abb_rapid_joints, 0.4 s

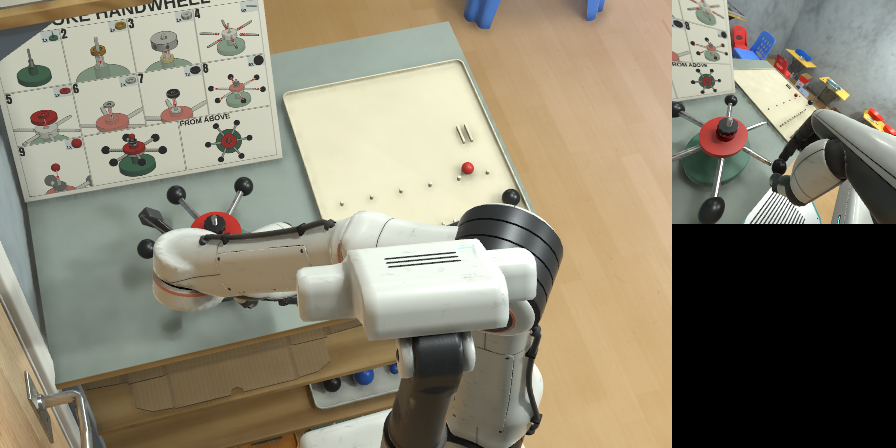R joints -50 -2 131 -61 84 115, 387 175 996, 8 3 -100, 36 -93 0, 12, tips 23 43 176, 22 89 179, 10 64 89, -14 61 79, -31 59 72. Torso joints 540. Base. Camera -352 344 2333, 51 -19 -84, -30 -95 3
MoveAbsJ [-50.0,-1.9,131.4,-60.7,83.8,114.9], vmax, fine, tool0;
g_MoveTo 11.9;
Set_thumb [22.6,43.2,176.0];
Set_index [21.6,89.1,178.6];
Set_middle [9.6,63.7,88.7];
Set_ring [-14.2,61.0,79.3];
Set_little [-31.0,59.3,72.1];
Set_torso [539.9];
Set_base [0.0,0.0,0.0];

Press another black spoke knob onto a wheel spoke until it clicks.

MoveAbsJ [-49.9,-1.3,131.1,-60.7,83.5,115.1], vmax, fine, tool0;
g_MoveTo 0.0;
Set_thumb [23.6,51.3,174.1];
Set_index [22.9,79.3,176.2];
Set_middle [9.5,63.9,88.8];
Set_ring [-14.4,61.4,79.0];
Set_little [-30.3,58.9,72.5];
Set_base [0.1,-0.1,0.0];
